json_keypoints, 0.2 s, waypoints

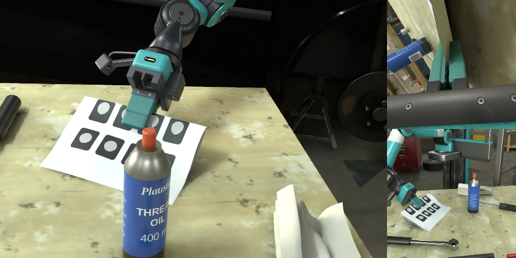R 688 179 42, -23 78 -58, 17 -55 -82, 2. Camera 180 782 524, 47 -71 -53, -80 -59 8
{"arm": {"points": [715.7, 84.7, 110.9, 686.1, 184.6, 50.5, 689.7, 172.6, 32.7]}}

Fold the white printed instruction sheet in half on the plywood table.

{"arm": {"points": [715.7, 84.9, 111.2, 684.2, 190.9, 59.6, 691.5, 166.6, 23.9]}}
